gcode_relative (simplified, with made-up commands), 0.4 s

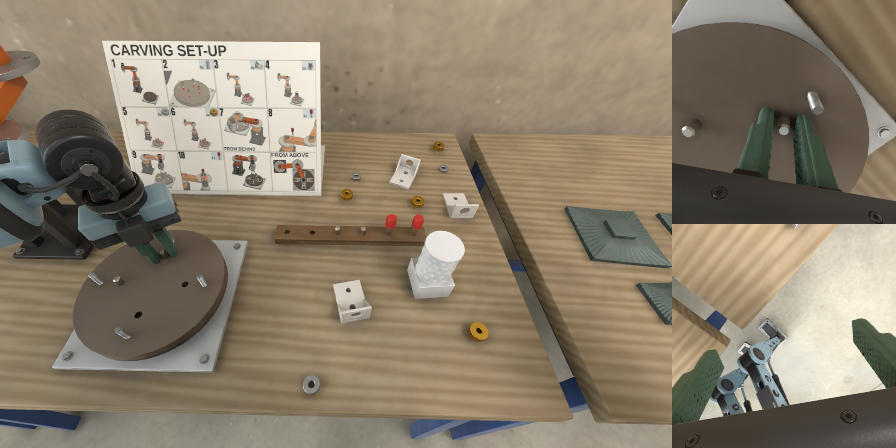R 252 -482 204, -1 0 -100, -58 -82 1, 110. L 492 293 60, 0 0 -100, 48 -88 0, 18. Base. Head 0 50. Camera 209 0 472, 64 0 -77, 0 -100 0

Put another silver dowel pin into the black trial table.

T2 G91 G1 X-0.2 Y-2.0 Z6.1 A0.0 B0.0 C0.0 S25.7
